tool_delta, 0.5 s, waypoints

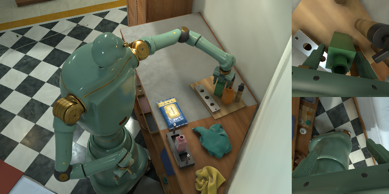R -138 1659 737, 0 100 0, -63 0 -77, 110. L 428 1523 1253, 0 100 0, 87 0 -49, 68. Base. Camera 2423, -1 79 61, 100 2 0

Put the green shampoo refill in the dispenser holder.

L501500503500500500460 B500500500
